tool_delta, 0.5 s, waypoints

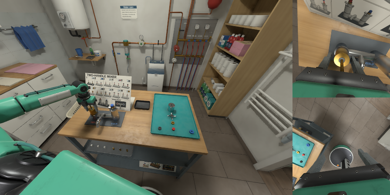R 522 333 114, 0 100 0, 57 0 -82, 110. L -416 555 509, 0 100 0, 100 0 -4, 62. Base. Camera 1475, 0 65 76, 100 0 0

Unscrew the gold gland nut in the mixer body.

R500500500 L500500500500500622500 B500500500
